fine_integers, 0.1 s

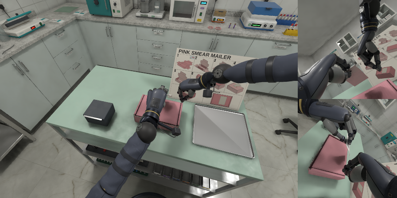R 562 -172 1014, 1 1 -100, 53 85 1, 0, tips 15 48 122, 24 49 125, 5 48 123, -10 43 56, -22 42 51. L 553 -68 1059, 78 -24 -58, -55 16 -82, 0, tips 15 -44 123, 24 -55 125, 7 -54 125, -10 -43 56, -22 -42 51. Base. Head 0 49. Camera 128 0 1515, 66 0 -75, 0 -100 0
56224,-17193,101380,8580,30170,118,0,1495,4832,12156,2361,4920,12495,540,4847,12320,-1002,4316,5562,-2195,4213,5080,55251,-6751,105940,-14272,19156,-9939,0,1512,-4411,12347,2353,-5504,12475,666,-5445,12475,-998,-4321,5559,-2200,-4201,5107,0,0,0,16,8537

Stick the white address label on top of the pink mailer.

56228,-17168,101378,8582,30170,114,0,2075,7934,10103,1790,3068,11527,451,3262,11314,-1041,4275,5561,-2131,4123,5138,55205,-6877,104645,-14282,19159,-9945,0,1577,-5662,11845,2195,-4788,12183,589,-4745,12099,-1008,-4347,5533,-2163,-4205,5122,2,1,3,26,8518
